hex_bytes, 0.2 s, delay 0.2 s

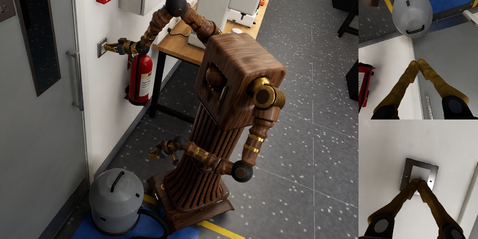R -233 808 1292, -89 34 32, -34 0 -94, 0. L 70 1116 857, -54 82 20, -35 0 -94, 0. Camera 1966, 13 69 71, 98 -18 0

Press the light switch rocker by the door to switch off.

7EB80382A800800800FFF800800800800800800FFF
